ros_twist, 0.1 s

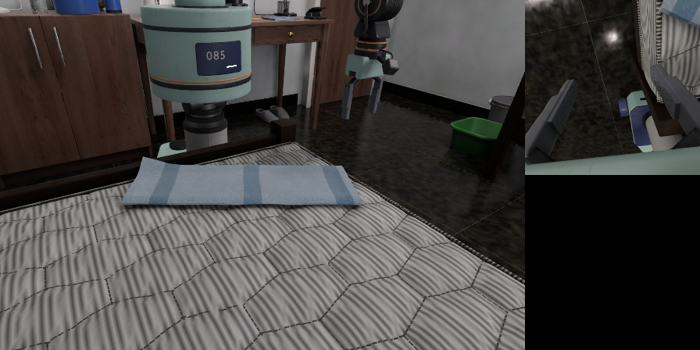R 564 177 669, 0 0 -100, 0 -100 0, 80. Camera 1078 -413 914, -74 46 -50, 52 86 2

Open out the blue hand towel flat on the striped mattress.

twist: {linear: {x: 0.001, y: 0.000, z: -0.081}, angular: {x: 0.00, y: 0.00, z: 0.00}}
gripper: {position: 0.080}
